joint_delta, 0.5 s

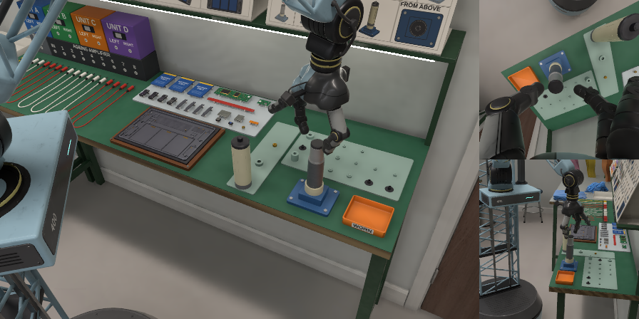R joints 14 38 32 104 -23 46 -83, 699 121 194, -3 4 -100, -37 93 4, 56, tips 0 -41 175, 30 123 159, 0 39 178, -30 125 156. Torso joints 605. Base. Camera 435 -570 773, 10 74 -66, 98 -18 -6

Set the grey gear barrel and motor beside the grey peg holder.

R474553461508466433536501t500499500i500502498m500500500r500500500 B500500500
